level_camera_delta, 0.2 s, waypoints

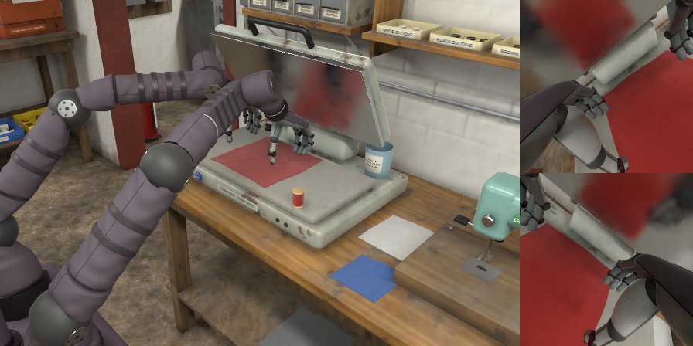R 71 594 1174, 0 100 0, 73 0 69, 80, tips 15 -6 140, 21 90 141, 4 89 140, -12 90 136, -28 93 121. L -55 593 1309, 0 100 0, -73 0 -69, 80, tips 15 6 139, 21 -89 141, 4 -89 141, -12 -90 136, -27 -93 121. Camera 1498, 0 49 87, 100 0 0

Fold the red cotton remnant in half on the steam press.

R510527509500500500500t500501500i500500500m500501500r500500500l500500500 L510527509501500500501t500500500i500499500m500500500r500500500l500500500
